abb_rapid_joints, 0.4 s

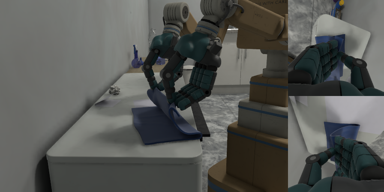R joints 42 -3 86 -1 -96 -137, 687 -100 104, 44 8 -90, -79 51 -34, 0, tips 0 -14 179, 43 7 183, 14 7 183, -14 7 183, -43 7 183. L joints 59 4 56 14 -82 166, 777 79 107, 40 -18 -90, 78 -46 44, 0, tips 0 15 179, 43 -5 183, 14 -5 183, -14 -5 183, -43 -5 183. Torso joints 395. Camera 1286 561 292, -61 -75 -25, -77 64 -4
T_ROB_R: MoveAbsJ [42.4,-3.0,86.2,-0.7,-96.3,-136.7], vmax, fine, tool0;
T_ROB_R: g_MoveTo 0.0;
T_ROB_R: Set_thumb [0.0,-13.7,179.5];
T_ROB_R: Set_index [42.7,6.6,183.2];
T_ROB_R: Set_middle [14.2,6.6,183.2];
T_ROB_R: Set_ring [-14.2,6.6,183.2];
T_ROB_R: Set_little [-42.7,6.5,183.2];
T_ROB_L: MoveAbsJ [58.8,3.8,56.2,13.7,-82.4,165.8], vmax, fine, tool0;
T_ROB_L: g_MoveTo 0.0;
T_ROB_L: Set_thumb [0.0,15.0,179.5];
T_ROB_L: Set_index [42.7,-5.4,183.1];
T_ROB_L: Set_middle [14.2,-5.4,183.1];
T_ROB_L: Set_ring [-14.2,-5.5,183.1];
T_ROB_L: Set_little [-42.7,-5.3,183.1];
Set_torso [394.6];

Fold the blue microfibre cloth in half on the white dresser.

T_ROB_R: MoveAbsJ [42.3,-3.0,86.3,-0.7,-96.4,-136.7], vmax, fine, tool0;
T_ROB_R: Set_thumb [0.0,11.1,166.6];
T_ROB_R: Set_index [42.7,-4.8,178.0];
T_ROB_R: Set_middle [14.2,-4.8,178.0];
T_ROB_R: Set_ring [-14.2,-4.8,178.1];
T_ROB_R: Set_little [-42.7,-4.8,178.0];
T_ROB_L: Set_thumb [0.0,-9.7,167.3];
T_ROB_L: Set_index [42.7,5.1,178.5];
T_ROB_L: Set_middle [14.2,4.6,178.5];
T_ROB_L: Set_ring [-14.2,5.0,178.6];
T_ROB_L: Set_little [-42.7,4.6,178.5];
